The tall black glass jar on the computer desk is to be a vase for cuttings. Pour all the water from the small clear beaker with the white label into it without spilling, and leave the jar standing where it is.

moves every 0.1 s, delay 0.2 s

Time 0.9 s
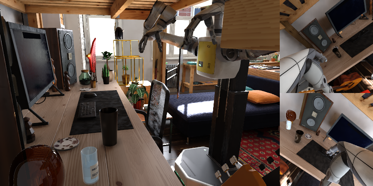C516 R520518542500600500403500477104t509490633i525612635m507613635r489613631e522489630 L563506453500600500597500524104t509510633i525388635m506387635r489387631e664498444

R501521502e500523499 L502521501e500521500
R501519502e500522499 L501520501e500519500
R501519502e500521499 L501519502e499518500
R501518501e500520499 L501518502e500518500
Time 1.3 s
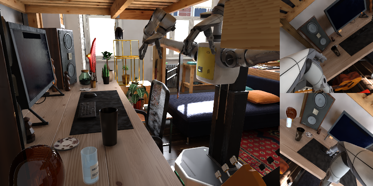C516 R520528542500600500403500477104t509490633i525612635m507613635r489613631e522499630 L563515453500600500597500524104t509510633i525388635m506387635r489387631e664508444

R501519501e500520499 L501518501e500518500
R501517501e501519499 L501517501e499517501
R501519501e501521499 L501518502e499519501
R501522502e500524499 L501522502e500522500
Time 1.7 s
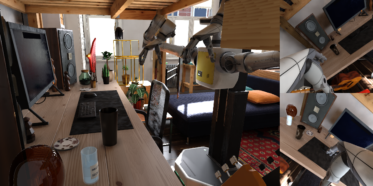C516 R520536542500600500403500477104t509490633i525612635m507613635r489613631e522507630 L563524453500600500597500523104t509510633i525388635m506387635r489387631e664516444

R501522502e500524499 L501522502e500522500
R500521501e500523499 L501521501e500521500
R501521501e500523499 L501520501e500520500
R501520501e500522499 L501519501e500519500
